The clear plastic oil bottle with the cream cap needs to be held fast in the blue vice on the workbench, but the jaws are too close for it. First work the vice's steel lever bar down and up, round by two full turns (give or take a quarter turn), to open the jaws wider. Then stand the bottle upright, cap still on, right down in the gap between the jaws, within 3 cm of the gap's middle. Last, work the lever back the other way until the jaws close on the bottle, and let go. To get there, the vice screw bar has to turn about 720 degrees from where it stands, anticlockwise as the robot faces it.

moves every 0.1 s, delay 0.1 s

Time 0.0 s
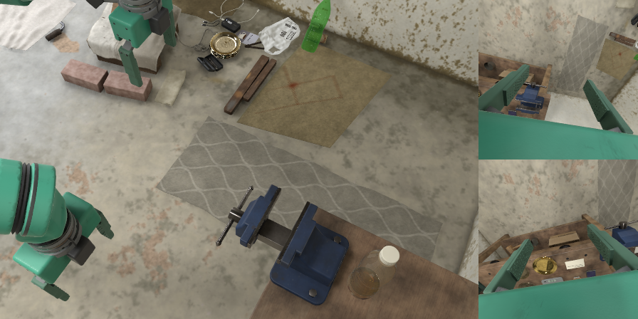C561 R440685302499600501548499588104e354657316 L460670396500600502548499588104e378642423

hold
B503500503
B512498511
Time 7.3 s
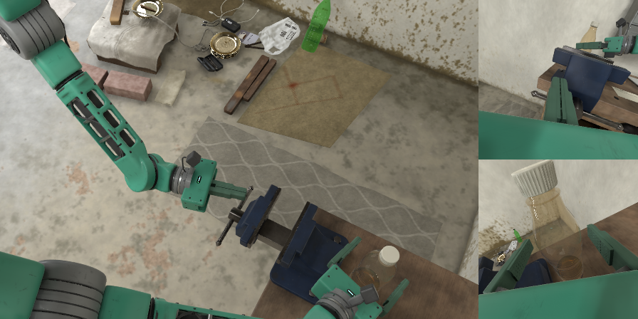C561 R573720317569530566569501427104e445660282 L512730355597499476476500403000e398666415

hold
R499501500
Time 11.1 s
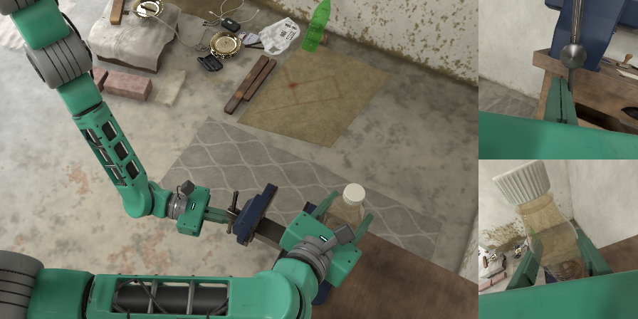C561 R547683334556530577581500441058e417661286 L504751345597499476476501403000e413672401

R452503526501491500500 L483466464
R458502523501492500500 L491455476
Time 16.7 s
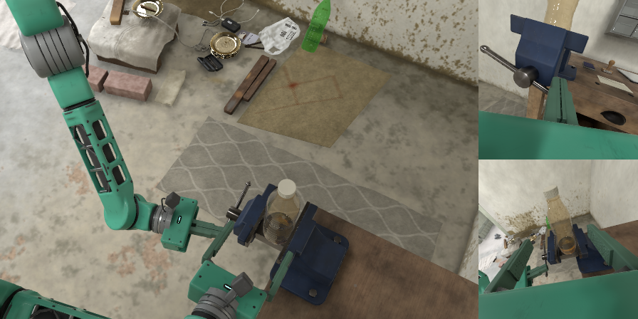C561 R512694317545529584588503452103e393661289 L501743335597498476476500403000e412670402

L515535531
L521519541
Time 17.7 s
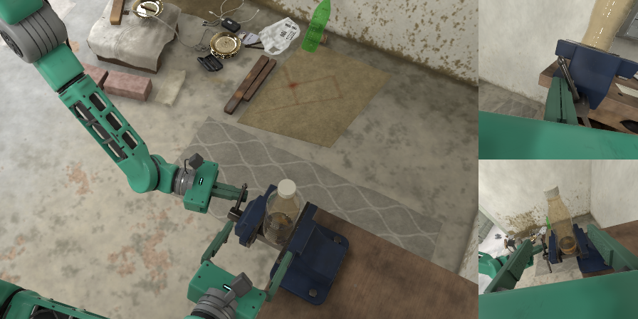C561 R511694318545529584588503452103e393661289 L511730353597500476476501403000e399665416

L484482464
L484496466
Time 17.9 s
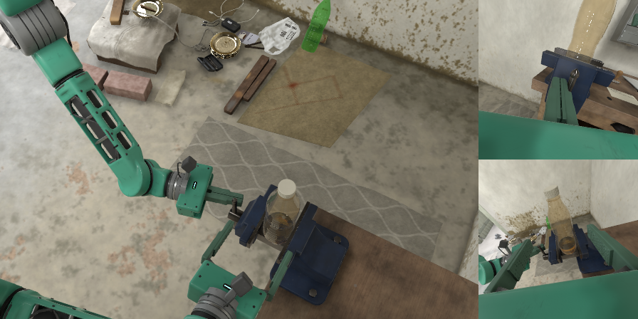C561 R512694318545529584588503452103e393661289 L508727348597500476476501403000e401664417

L486504468
R500500498 L490511475
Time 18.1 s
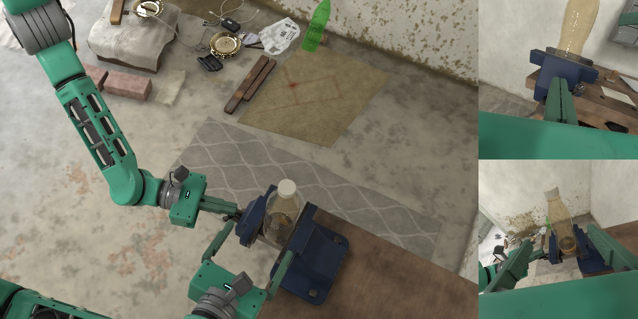C561 R511694318545529584588503452103e393661289 L505727341597499476476501403000e404665415

L492512483
L494511489
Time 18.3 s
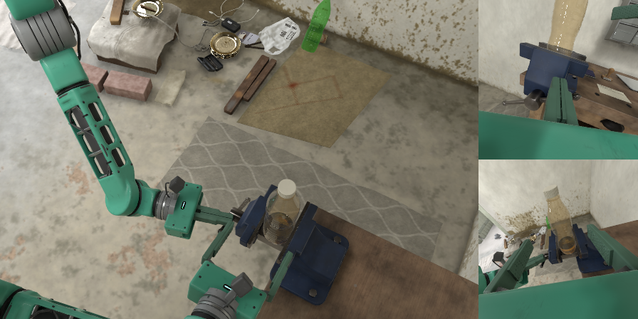C561 R512694317545529584588503452103e393661289 L504729338597499476476500403000e406666413

L495510492
hold
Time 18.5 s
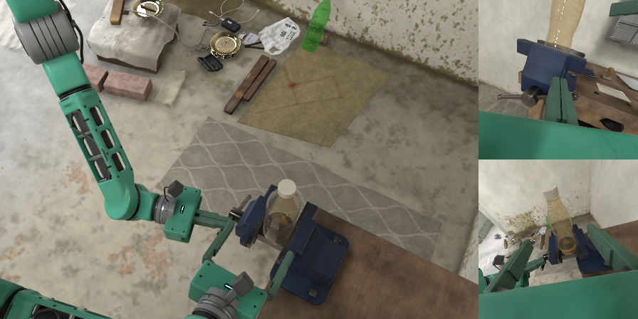C561 R512694318545529584588503452103e393661289 L503730337597498476476500403000e407667411

hold
hold
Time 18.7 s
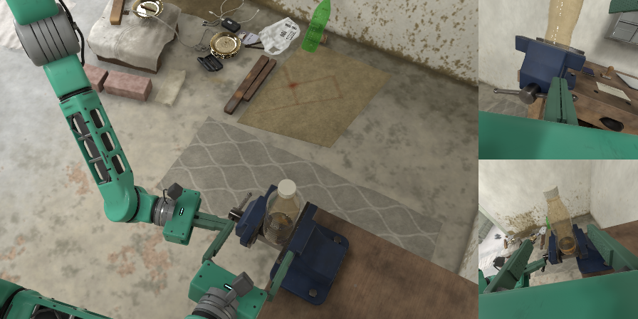C561 R512694318545529584588503452103e393661289 L503731336597498476476500403000e408667411

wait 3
R499500498
R499500497
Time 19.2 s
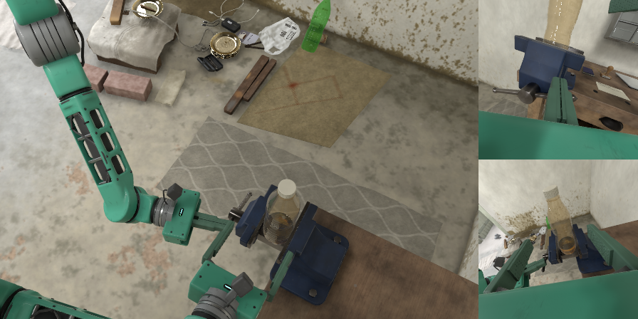C561 R512694318545529584588503452103e393661289 L503731336597499476476500403000e408667411

hold
hold
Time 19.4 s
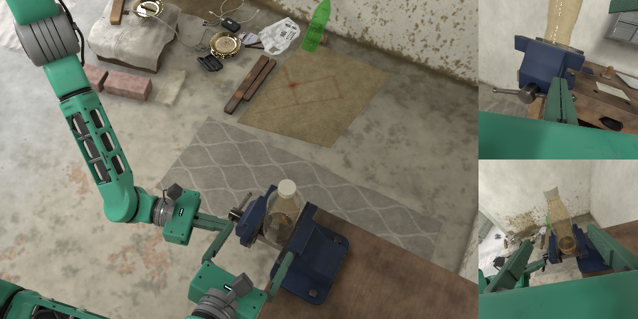C561 R512694317545529584588503452103e393661289 L503731336597499476476500403000e408667411

hold
L492504501
L486504505
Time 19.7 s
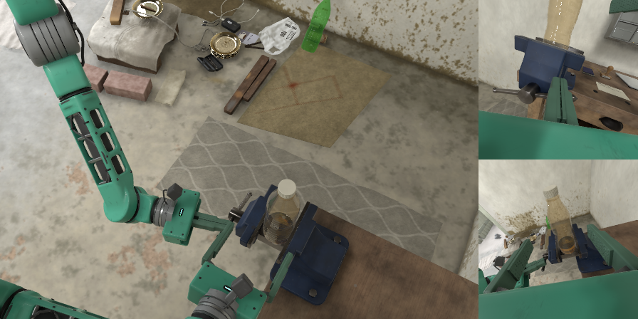C561 R512694317545529584588503452103e393661289 L503731336597499476476500403000e408667411

L480504510
L476505514
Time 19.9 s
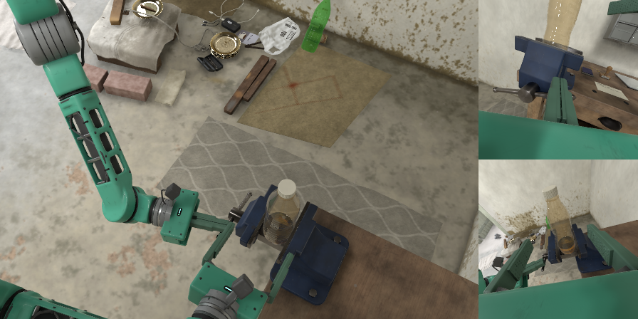C561 R512694317545529584588502452103e393661289 L501730337597498476476500403000e407666413

L471505517
L472501516
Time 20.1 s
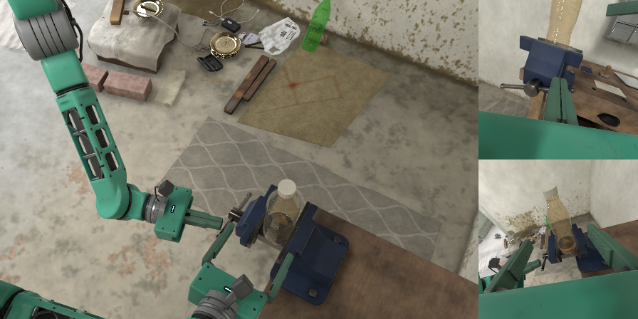C561 R511694317545529584588503452103e393661289 L495732340597499476476500403000e406666417

L482500511
L493500505
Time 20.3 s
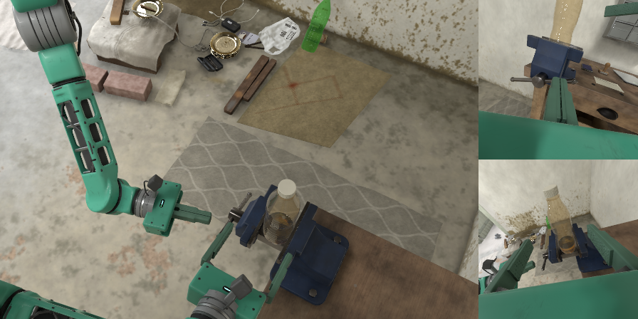C561 R511694317545529584588503452103e393661289 L490732343597499476476501403000e406665421

hold
L500500500
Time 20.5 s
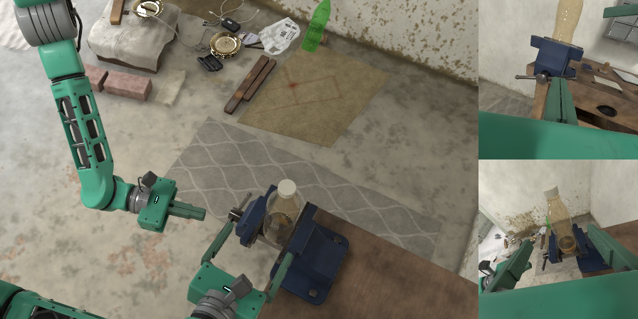C561 R511694317545529584588503452103e393661289 L489731343597499476476500403000e406665421

hold
L493500504500500500540
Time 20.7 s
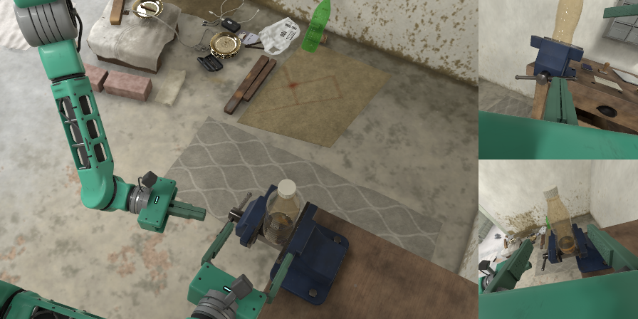C561 R511694317545529584588503452103e393661289 L489731343597499476476500403000e406665421

L481500511500500500540
L472501516500500500540
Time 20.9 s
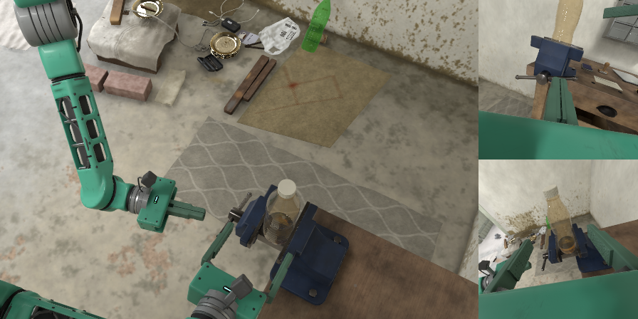C561 R512694317545529584588503452103e393661289 L487731344597499476476500403000e406664424

L471501516500500500540
R500500500 L476500513500500500540
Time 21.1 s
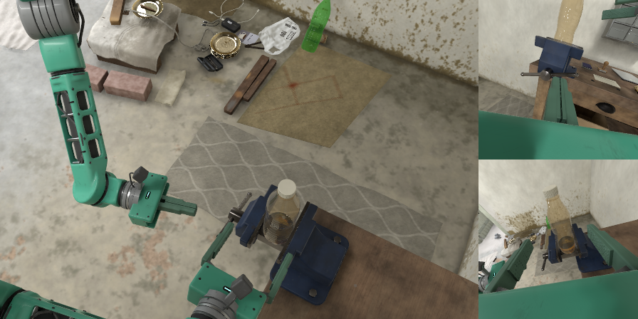C561 R511694317545529584588503452103e393661289 L481732348597499476476500403001e408663427

L481500510500500500540
L487500508500500500540
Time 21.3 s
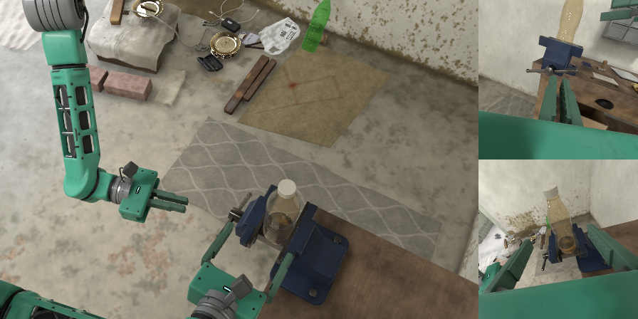C561 R511694317545529584588503452103e393661289 L476732350597500475475500403017e411662429

L494500503500500500540
L499500501500500500540
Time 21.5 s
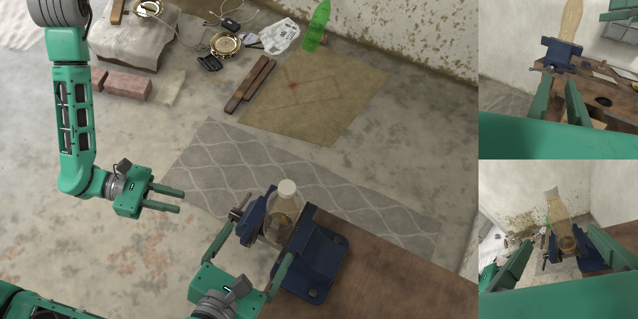C561 R511694317545529584588503452103e393661289 L474732351597500475475500403034e412662430

L500500500500499499540
L500500500500499499540
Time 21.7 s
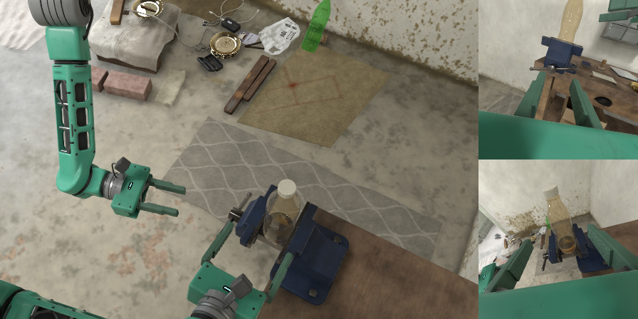C561 R511694317545529584588503452103e393661289 L474732351597500475475500403053e412662430

L500500500500500500540
L500500500500500500538
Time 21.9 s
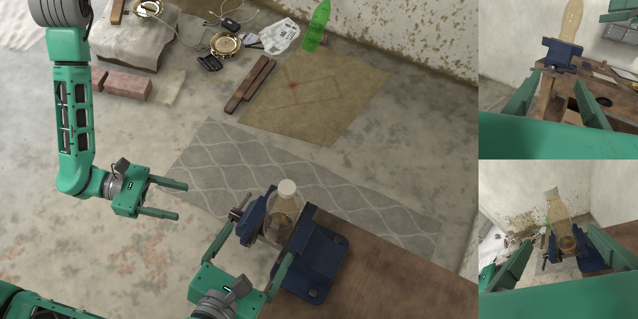C561 R511694317545529584588503452103e393661289 L474732351597499476476501403070e412662430

hold
hold
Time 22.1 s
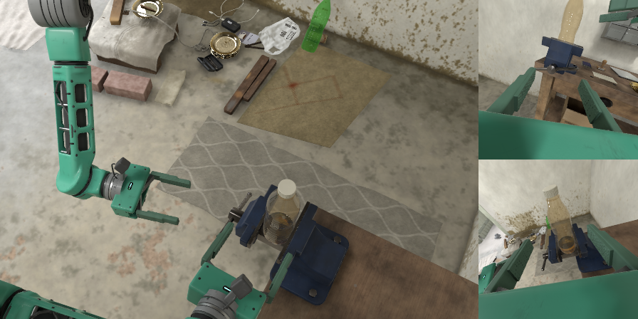C561 R511694317545529584588503452103e393661289 L474732352597499476476501403088e412662430

hold
hold
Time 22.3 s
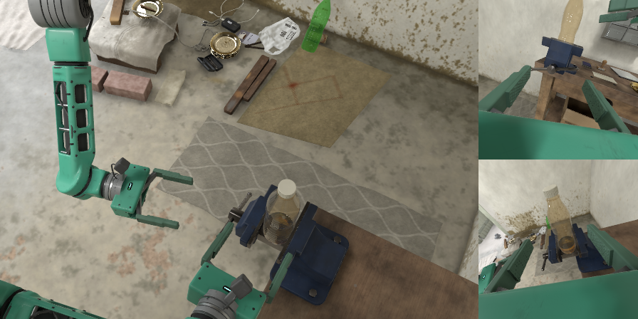C561 R511694317545529584588503452103e393661289 L474732351597499476476501403104e412662430

hold
hold
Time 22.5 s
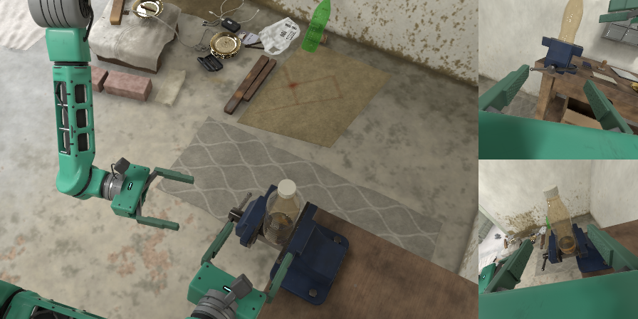C561 R511694317545529584588503452103e393661289 L474732352597499476476501403104e412662430

hold
hold
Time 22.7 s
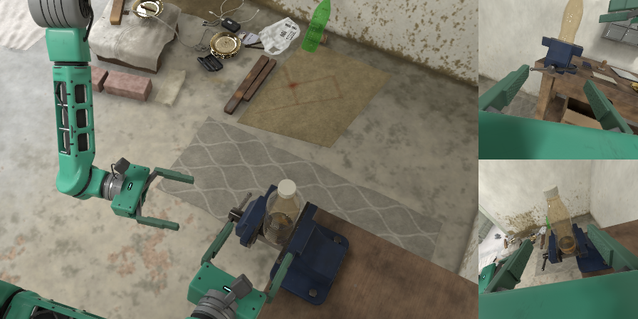C561 R511694317545529584588503452103e393661289 L474732352597499476476501403104e412662430

hold
hold
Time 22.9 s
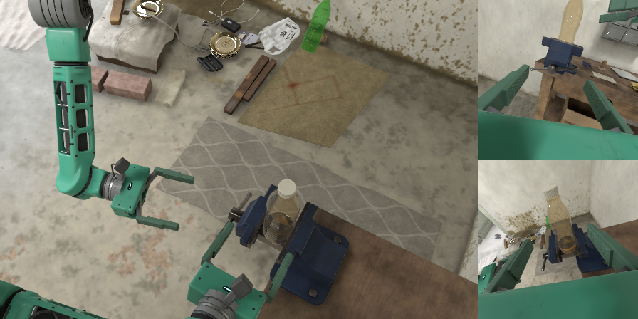C561 R511694317545529584588503452103e393661289 L474732352597499476476501403104e412662430

hold
hold
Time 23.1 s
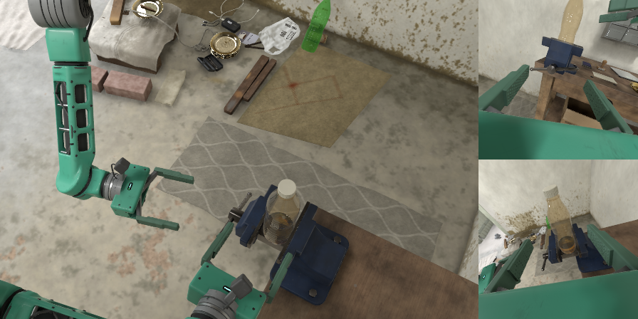C561 R511694317545529584588503452103e393661289 L474732352597499476476501403104e412662430

done
